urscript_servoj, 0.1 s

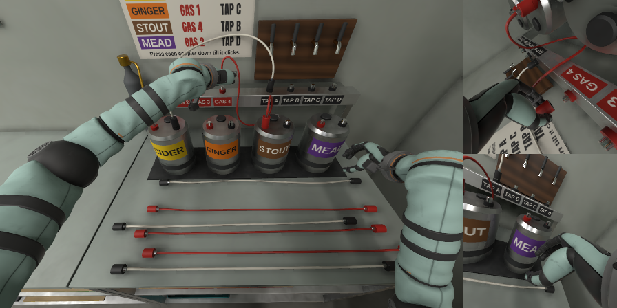R joints 30 27 20 131 64 -118 75, 535 -339 171, 35 27 -90, 89 -40 23, 34, tips 13 16 105, 17 63 106, 3 63 105. L joints 90 34 -49 68 50 -39 -37, 795 11 312, 96 14 -26, -14 99 3, 17, tips 13 -24 104, 17 -52 105, 4 -53 105. Torso joints 174. Base. Head 0 32. Camera 216 -20 532, 70 1 -71, 0 -100 -2
servoj([0.5191, 0.4653, 0.3523, 2.2823, 1.1150, -2.0620, 1.3147]) # right
rq_move(146) # right
set_thumb([0.013, 0.016, 0.105]) # right
set_index([0.017, 0.063, 0.106]) # right
set_middle([0.003, 0.063, 0.105]) # right
servoj([1.5697, 0.5899, -0.8639, 1.1935, 0.8687, -0.6806, -0.6470]) # left
rq_move(203) # left
set_thumb([0.013, -0.024, 0.104]) # left
set_index([0.017, -0.052, 0.105]) # left
set_middle([0.004, -0.053, 0.105]) # left
set_torso([0.174])
set_base([0.000, 0.000, 0.0000])
set_head([-0.0009, 0.5575])

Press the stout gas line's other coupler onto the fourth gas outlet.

set_thumb([0.013, 0.015, 0.105]) # right
servoj([1.5738, 0.5741, -0.8784, 1.1265, 0.8802, -0.6232, -0.6968]) # left
rq_move(249) # left
set_thumb([0.014, -0.039, 0.100]) # left
set_index([0.017, -0.043, 0.102]) # left
set_middle([0.003, -0.048, 0.103]) # left
set_base([0.000, 0.000, -0.0004])
